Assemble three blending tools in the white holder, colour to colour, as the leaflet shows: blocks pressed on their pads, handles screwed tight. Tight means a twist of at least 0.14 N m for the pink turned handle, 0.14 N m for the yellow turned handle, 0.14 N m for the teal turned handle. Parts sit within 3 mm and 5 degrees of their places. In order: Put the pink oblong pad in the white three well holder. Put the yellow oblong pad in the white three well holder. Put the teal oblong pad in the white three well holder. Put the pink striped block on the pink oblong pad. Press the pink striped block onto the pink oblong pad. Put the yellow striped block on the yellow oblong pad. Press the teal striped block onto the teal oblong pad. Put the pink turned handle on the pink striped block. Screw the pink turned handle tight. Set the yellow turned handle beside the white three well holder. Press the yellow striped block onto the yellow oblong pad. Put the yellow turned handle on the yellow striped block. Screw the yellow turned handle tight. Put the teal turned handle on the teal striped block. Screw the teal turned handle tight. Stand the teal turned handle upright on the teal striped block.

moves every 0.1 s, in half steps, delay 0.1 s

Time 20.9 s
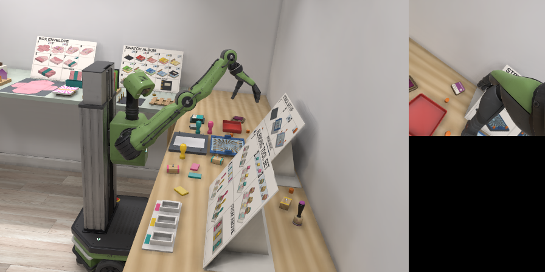C522 R562615663500600500600500499096t515488623i521606624m504606625r487607622e491618641

hold
B498500503
B493500513
B485500526
R497498503 B477499539
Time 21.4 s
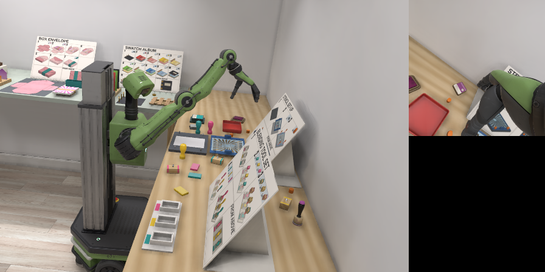C522 R561615666500600500600500502096t515488623i521606624m504606625r487607622e490618642

B470499551
R497498503 B465498561
B460497569
R497500503 B456497575
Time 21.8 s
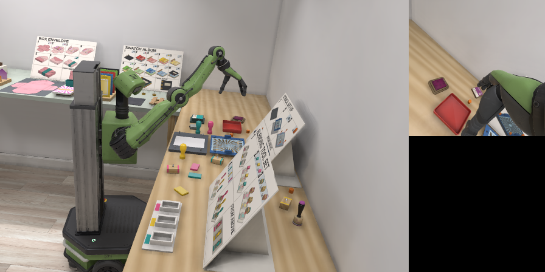C522 R545615688500600500599500517096t515488623i521606624m504606625r487607622e480618652

B454497576
B454497578
B454497579
B456497576
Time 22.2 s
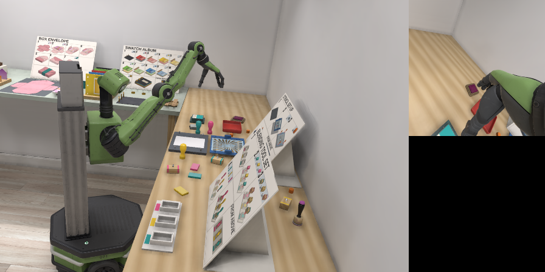C522 R516615715500600500592500539096t515488623i521606624m504606625r487607622e462618665

R500498500 B459497570
B463497563
B468498553
R501500499 B475499540
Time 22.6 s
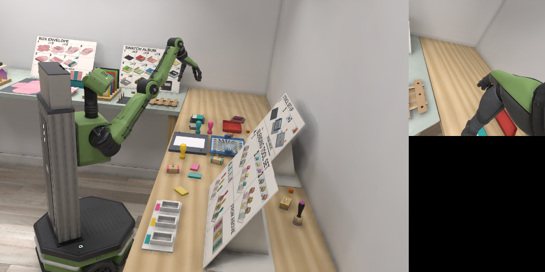C522 R486615734500600500583500556096t515488623i521606624m504606625r487607622e442617674

B483499528
R504502499 B490499517
R504502499 B497499505
B500499492
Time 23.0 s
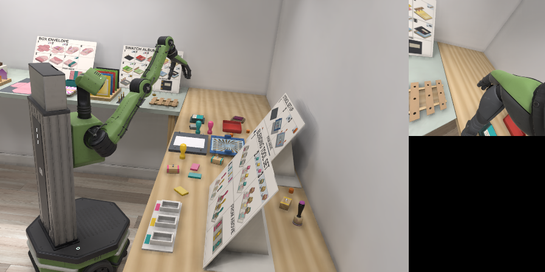C522 R474615738500600500578500562096t515488623i521606624m504606625r487607622e433617676

B501499481
B500499471
R501498499 B500499461
B500499451
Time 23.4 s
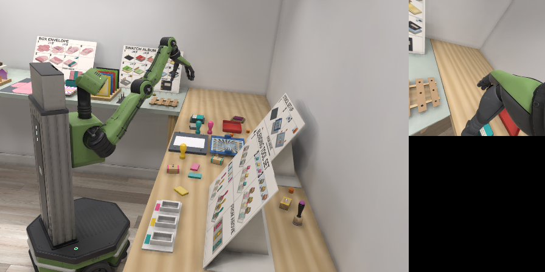C522 R482615729500600500583500556096t515488623i521606624m504606625r487607622e436618670

B500499442
R500500497 B500499435
B500499429
B500499424
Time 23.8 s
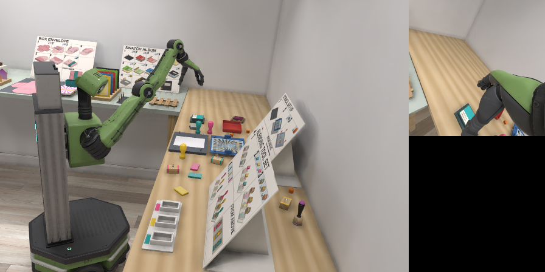C522 R494614708500600500591500542096t515488623i521606624m504606625r487607622e439618660

B500499420
R500498500 B499499418
B499499417
B499499416
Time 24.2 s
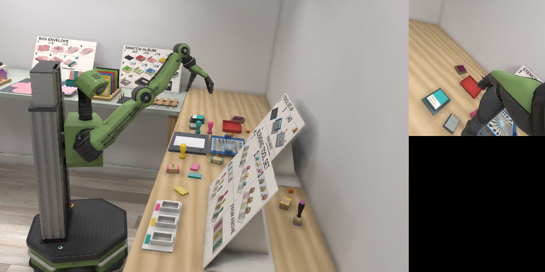C522 R507614671500600500599500517096t515488623i521606624m504606625r487607622e441618637

B500499418
B500499421
R500500500 B499499426
B499499432
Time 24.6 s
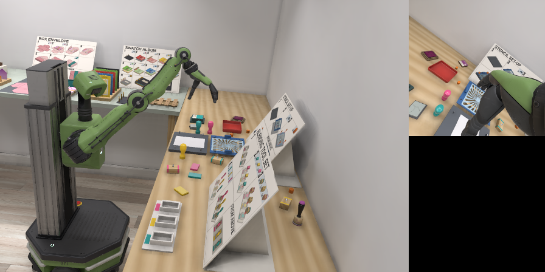C522 R510615636500600500600500494096t515488623i521606624m504606625r487607622e437618618

B499499438
B499499446
R500500503 B499499455
B499499464
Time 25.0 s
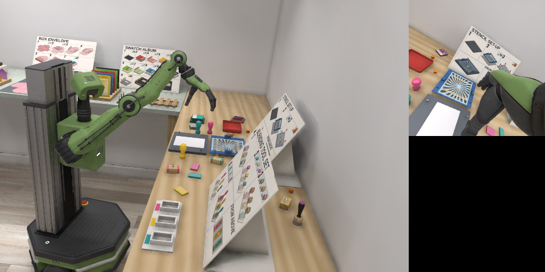C522 R507614614500600500598500480096t515488623i521606624m504606625r487607622e433618608

B500499475
B500499486
R501500504
hold
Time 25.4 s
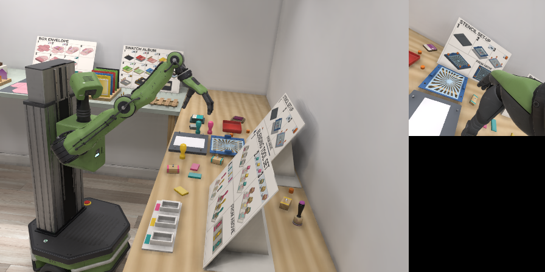C522 R505614605500600500596500473096t515488623i521606624m504606625r487607622e431618602

R500500503
hold
hold
R500498500 B500500500
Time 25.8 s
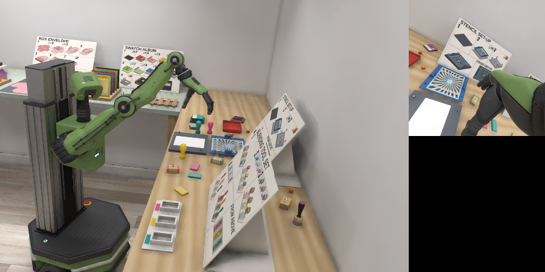C522 R505615606500600500596500473096t515488623i521606624m504606625r487607622e430618603

R500492500e500494500
R500484500e500486500
R500476500e500476500
R500468500e500466500
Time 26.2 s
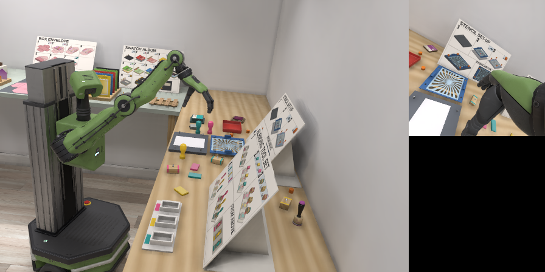C522 R505612606500600500596500473096t515488623i521606624m504606625r487607622e430616603

R500458500e499458501
R501450501e496450501
R501444501e491444503
R501444501e491446503
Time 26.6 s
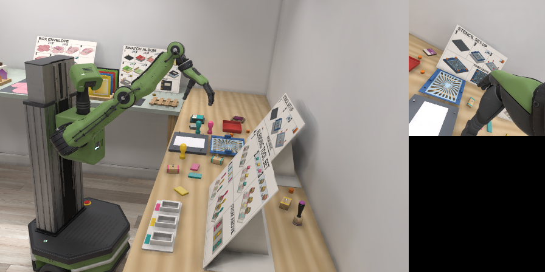C522 R505603606500600500596500473096t515488623i521606624m504606625r487607622e430608603

R500446500e496450501
R503448500e497452500
R503450500e500454500
R503452500e500454500
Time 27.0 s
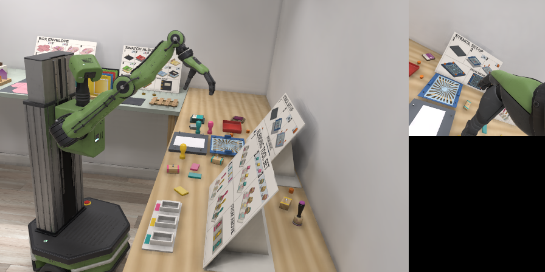C522 R505592606501600500596499473096t515488623i521606624m504606625r487607622e429597603

R503452500e500454500
R503452500e500454500
R503450500e500454500
R503450500e499454501
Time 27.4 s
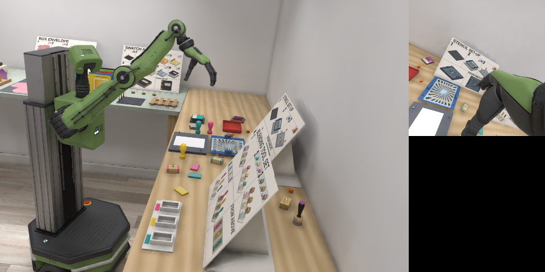C522 R505583606501600500596499473096t515488623i521606624m504606625r487607622e429587603

R501450501e499452501
R501450501e499454501
R501448501e497452500
R503450500e497452500
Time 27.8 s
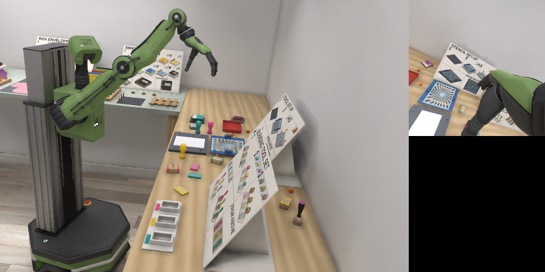C522 R505572606501600500596499473096t515488623i521606624m504606625r487607622e429577603

R503452500e500454500
R503452500e500454500
R503450500e500454500
R501448501e497452500
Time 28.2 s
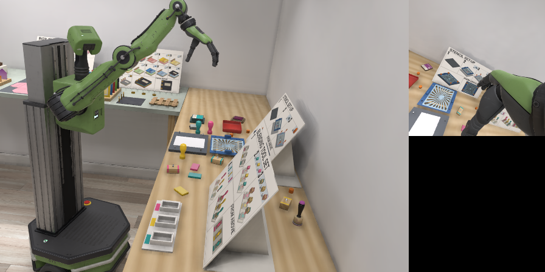C522 R505563606501600500596499473096t515488623i521606624m504606625r487607622e429567603

R500450500e497452500
R503450500e500454500
R503452500e500454500
R503456500e503456500
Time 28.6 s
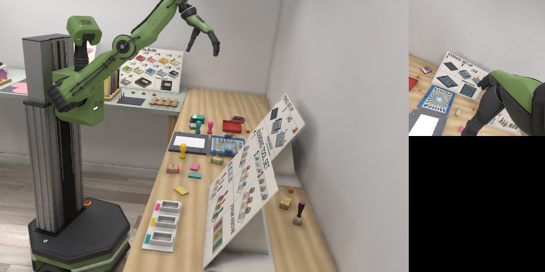C522 R505551606501600500596499473096t515488623i521606624m504606625r487607622e429554603

R501462501e509464497
R501472501e507474499
R500484500e503484500
R499494499e500494500
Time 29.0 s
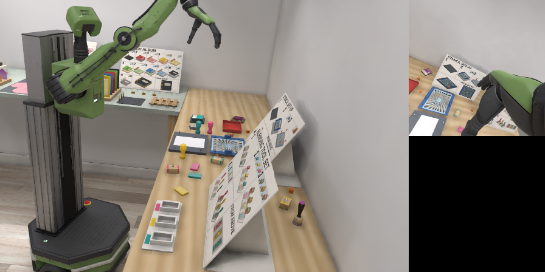C522 R505546606500600500596500473096t515488623i521606624m504606625r487607622e430549603

R499496499
hold
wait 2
Ri498500500m500488501r500494501
Ri496500500m500457488r500467498
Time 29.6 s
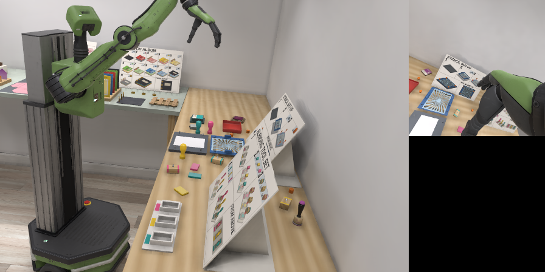C522 R505545606500600500596500473096t515488623i521606624m504606625r487607622e430548603

Ri495500500m502441464r502438474
Rm502455454r502444453
Ri498500500m502479465r504469450
Rm501495484r502492472
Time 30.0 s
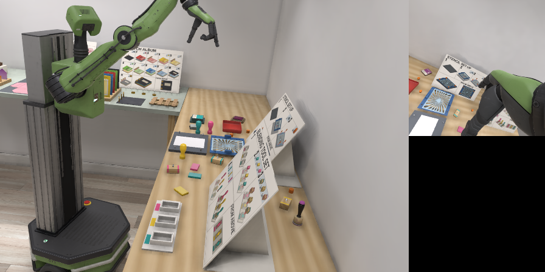C522 R505545606500600500596500473072t515488623i516604624m506546586r490542588e430548603

Rm500498493
Rm500500495r500500495
R504506499t500505501i500496501
R514518492501498501500
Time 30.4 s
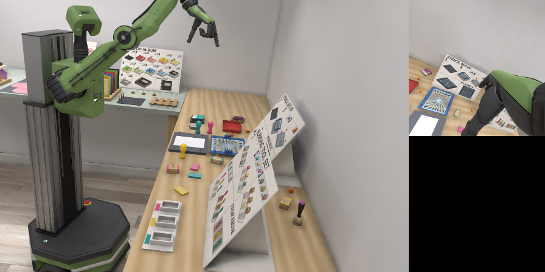C522 R505545606500600500596500473070t515489623i516604624m506544575r490540567e430548603

R527536482503496500500t500511501i500489501
R542558468504496501500t500512500i499487499
R549576459506496503500t500513495i500487494
R548586457506496503500t500512490i500488488
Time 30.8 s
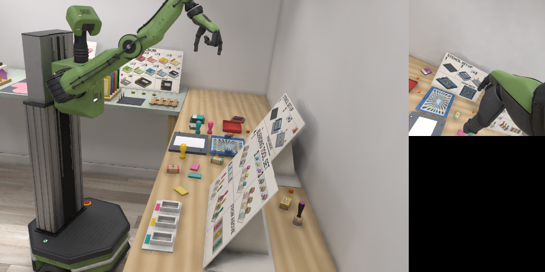C522 R511554601499600503597502476051t515501624i515591625m506544574r490540567e436555600

R542590460504496501500t500512483i500491485
R538590461504496501500t500508488i500495492
R533590460t500504492i500497494
R529590458501498501500t500504497i501496497
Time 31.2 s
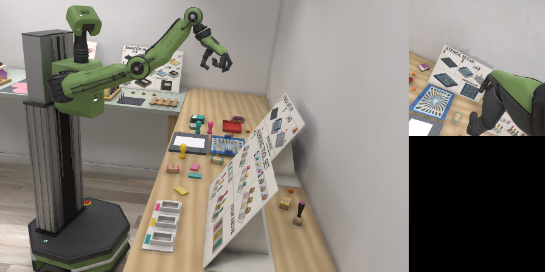C522 R520573593498600506598504479032t516515609i515580611m506544574r490540567e445573593

R522592457501498501500t501504498
R515594461501498501500t501504499i501496499
R508598462t500504499i500496499m500500499r500500499
R499600462500500503500t500501500i500498500m500499500
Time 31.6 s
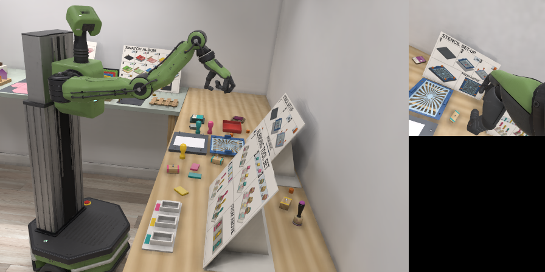C522 R524592584497600507598505480025t517519607i516575608m506544574r490540566e449591588

R494602462t500503499i500496499m500500499
R488600464499500504500t500499500i500501500m500500501
R484600466t500499500
R479598467497498503500
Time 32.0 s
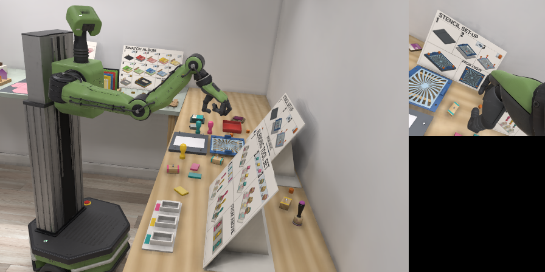C522 R522616576495600507598507480023t516520606i517573607m506544574r490540566e449616584

R475596468496498504500
R468594472
R462592475496500504500
R458588477496500504500
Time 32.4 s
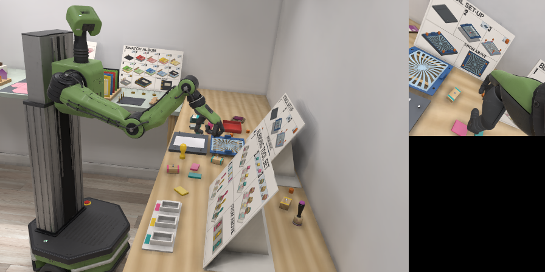C522 R517634570493600504598508481024t516520606i517574607m506544575r490540566e445630582

R459578481496500504500
R464564485496498504500
R472548488
R479534493497500503500
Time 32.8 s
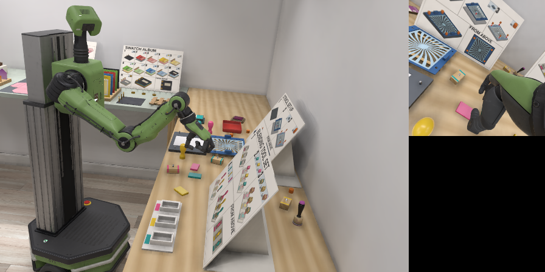C522 R508650566491600501598509481024t516520606i517574607m506544575r490540566e436648580

R487522496
R494510497
hold
hold
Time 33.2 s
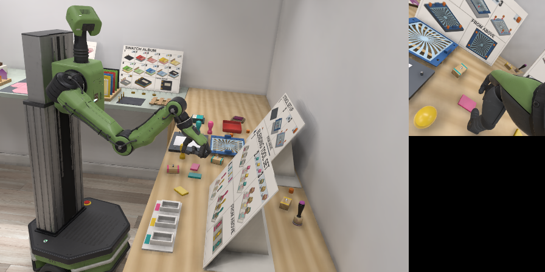C522 R506653565490599500598510481024t516520606i517574607m506544575r490540566e435650580

R506520503
R508542506501498501500
R508548506
R506540506
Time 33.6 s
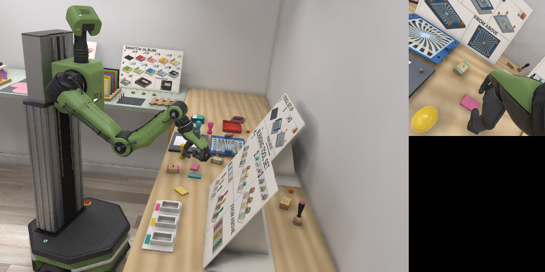C522 R508660566489599501598511482024t516520606i517574607m506544575r490540566e433653581

R501532504
R500526503
R501518501
R501512501
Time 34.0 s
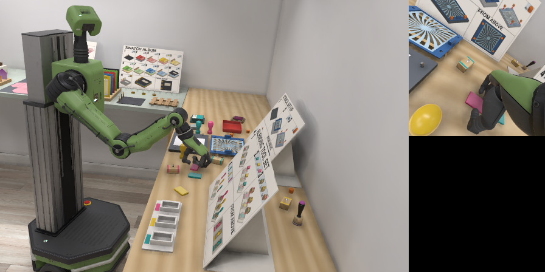C522 R508665567489599501598511482024t516520606i517574607m506544575r490540566e431655582

R500508500
hold
R500502500
Ri500500501
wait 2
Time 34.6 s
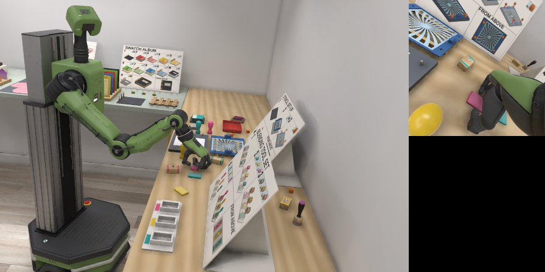C522 R508666567489599501598511482024t516520606i517574607m506544575r490540566e431656582

R500504500
R499506499
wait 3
R500504497t500503500i500497501
Rt500504500i500496501
R500504497i500496501
Rt501504500i501495500
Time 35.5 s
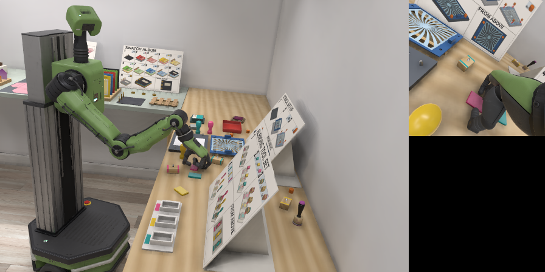C522 R508666566490599501598510482021t516522606i517571607m506544575r490540566e431656582

Ri501495500
hold
Ri500496500
Rt499500500i500499500m500500499
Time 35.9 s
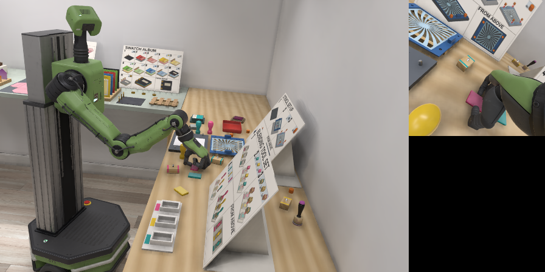C522 R508666566490599501598510482015t517525606i518567607m506544575r490540566e431656582

Rt500502499i500497499m500500497r500500497
Ri500498499
Rt500504499i500496499m500500497r500500497
Rm500500497r500500497
Rm500500497
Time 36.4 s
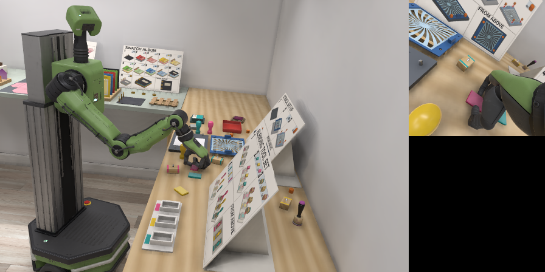C522 R508666566490599501598510482015t517526606i517567607m506544572r490540563e431656582

Ri501495499m500500497r500500497
hold
Rm500500497r500501498
hold
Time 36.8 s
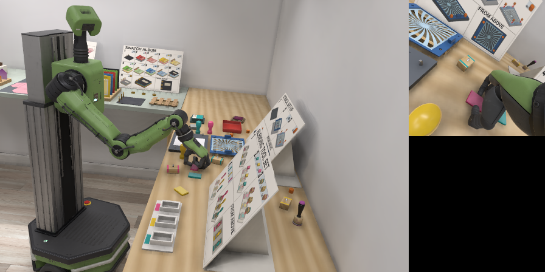C522 R508666566490599501598510482014t517526606i517567608m506544568r490540559e431656582

R499500499
R500490500m500501498r500501499
R500474500
R499452493500502500500
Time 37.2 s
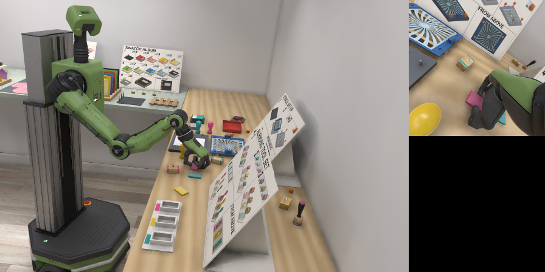C522 R508666566489599501598511482014t517526607i518567608m506544566r490542558e431656582

R498440480500506500500
R492452455500518500500
R486472430503528503500
R480484416503536503500
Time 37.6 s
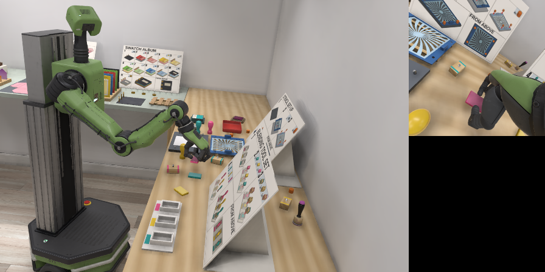C522 R507656562489599501596511476015t517526607i518567608m506545564r490542558e434650578

R478486413503538503500
R476486415503538500500
R473484415501536499500
R471484417501536499500
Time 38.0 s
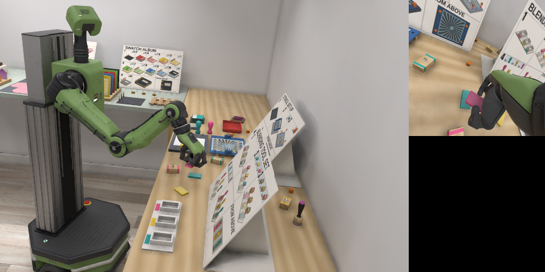C522 R503652545489599507587513452015t517526607i518567608m506545564r490542558e433647567

R469482419503538500500
R468480417501538499500
R463480416501538499500
R461482416501538499500
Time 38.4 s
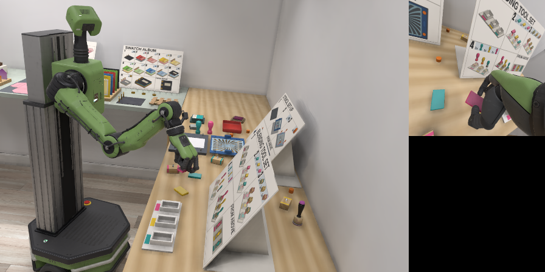C522 R497649528492599511571514431015t517526607i518567608m506545564r490542558e430643557

R461484419501536499500
R456490420501536499500
R452496421501538499500
R446504421500538500500
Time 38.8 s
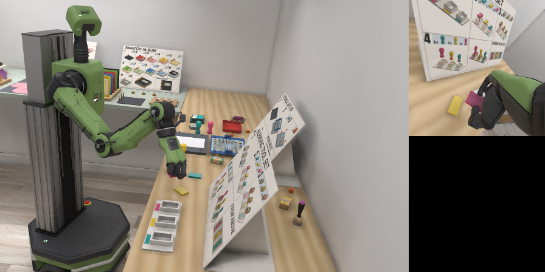C522 R488645509497599515547514413015t517526607i518567608m506545564r490542558e424638545

R444510421500536500500
R438516418500536503500
R434518417500538503500
R432518418499538501500
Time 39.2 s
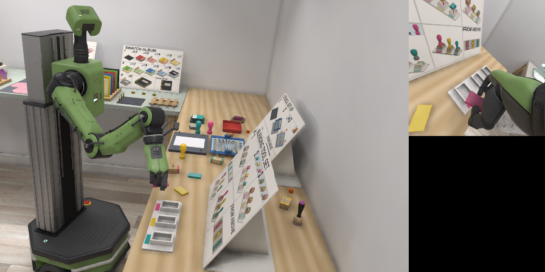C522 R477647492500599516521515404015t517526607i518567608m506545564r490542558e416636537

R432518418499538501500
R429516421499536501500
R425512425496536501500
R425508436496534501500
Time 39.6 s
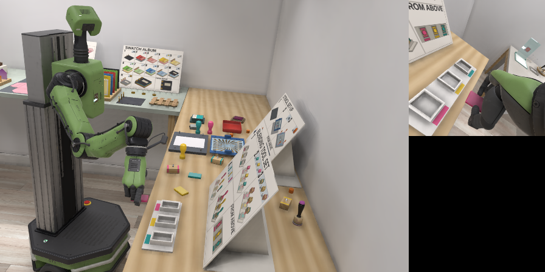C522 R465651477503599515498515401015t517526607i518567608m506545564r490542558e410634531

R429506446496532501500
R443502461496526501500
R460500472496518501500
R479498487
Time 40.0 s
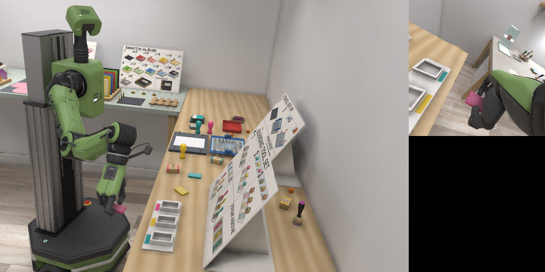C522 R451652465506599511475512404015t517526607i518567608m506545564r490542558e402633526

hold
hold
hold
R500500500500502500500
B500500501
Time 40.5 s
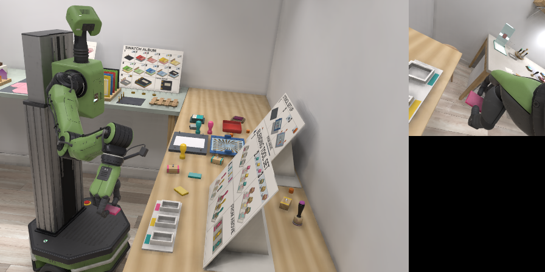C522 R448652463506599510472511405015t517526607i518567608m506545564r490542558e401633525

B500500510
B500500527
R503500503 B500500545
R506500506 B500500558
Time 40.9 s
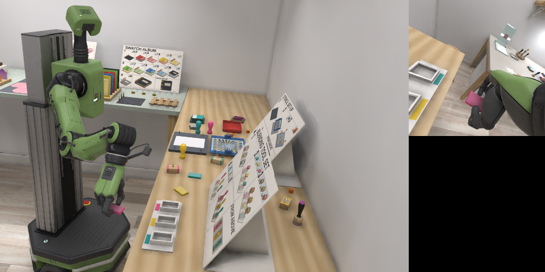C522 R453652465506599510474512404015t517526607i518567608m506545564r490542558e405633527

B500500564
R501500501500498500500 B500500561
B500500552
R499498499500500500500 B500500535
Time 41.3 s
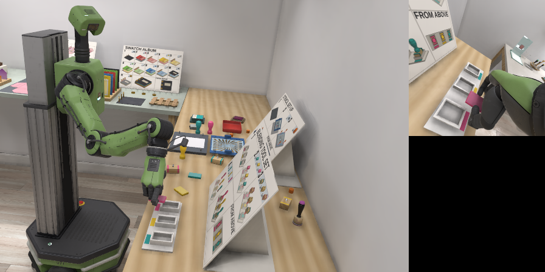C522 R486652487504599511494511401015t517526607i518567608m506545564r490542558e428633539

B500500517
R497498497
R497500497
hold
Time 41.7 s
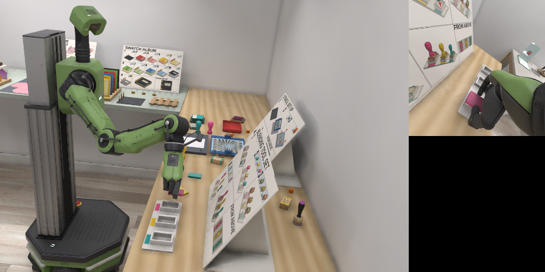C522 R493652493503599511498511401015t517526607i518567608m506545564r490542558e431633541

hold
hold
R494508497499502501500
R489518494496502501500
